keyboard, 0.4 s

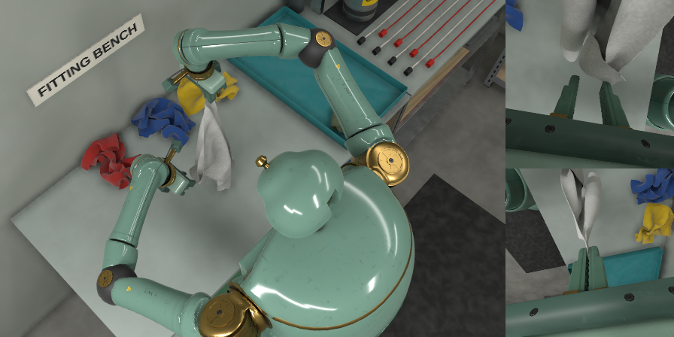R -103 1088 827, 10 99 10, -72 0 69, 2. L -181 1345 727, 35 86 37, 73 0 -69, 29. Base. Camera 2330, 1 87 49, 100 -1 0

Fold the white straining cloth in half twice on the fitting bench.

R> x2 L> d1 f4 s3 k1 j1 z11
